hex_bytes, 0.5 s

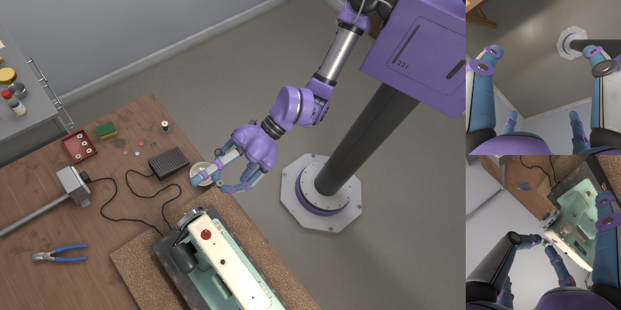R 30 811 354, -61 64 -47, 61 -1 -79, 16, tips 0 -18 179, 129 0 171, 1 18 178, -136 0 166. L 815 615 320, 0 100 0, -83 0 55, 195, tips 0 110 179, 110 0 179, 0 -110 179, -110 0 179. Camera 1174, 6 88 47, 100 -7 0

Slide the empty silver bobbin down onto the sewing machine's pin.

61B8EC8E2800800800FE58008008008008008007FD7E97F4800800800800800800800800800000800800800800800800800800800800800800
